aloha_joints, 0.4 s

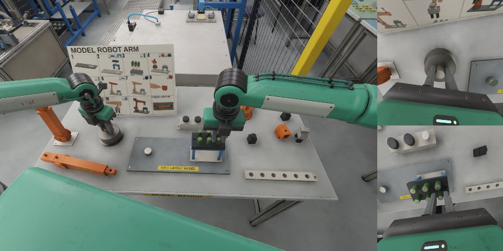R joints 86 17 -92 110 85 -88 78, 460 25 146, 0 0 -100, 26 -96 0, 20. L joints 80 83 -101 117 -101 73 -144, 436 456 60, 0 0 -100, 0 -100 0, 23. Torso joints 659. Base. Head 17 52. Camera 128 25 623, 59 18 -79, 29 -96 0
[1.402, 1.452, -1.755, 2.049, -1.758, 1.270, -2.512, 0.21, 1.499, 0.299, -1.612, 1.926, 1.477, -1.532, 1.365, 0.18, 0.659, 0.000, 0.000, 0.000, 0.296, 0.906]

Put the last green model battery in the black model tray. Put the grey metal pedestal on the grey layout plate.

[1.462, 1.408, -1.704, 2.176, -1.712, 1.382, -2.358, 0.00, 1.533, 0.317, -1.576, 1.911, 1.476, -1.570, 1.471, 0.36, 0.664, 0.000, 0.000, 0.000, 0.294, 0.906]
